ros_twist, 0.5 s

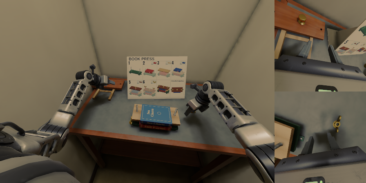R 606 -63 59, 12 15 -98, 80 -60 0, 44. L 560 472 121, 74 -4 -67, 23 -92 31, 56. Base. Head 26 40. Camera 116 38 543, 69 34 -64, 44 -90 0

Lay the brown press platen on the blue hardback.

right_twist: {linear: {x: 0.000, y: 0.000, z: 0.000}, angular: {x: 0.00, y: 0.00, z: 0.00}}
right_gripper: {position: 0.044}
left_twist: {linear: {x: 0.131, y: 0.161, z: -0.032}, angular: {x: 0.58, y: -0.12, z: 0.22}}
left_gripper: {position: 0.056}
cmd_vel: {linear: {x: 0.000, y: 0.000}, angular: {z: 0.000}}
head: {pan: 0.00, tilt: 0.00}
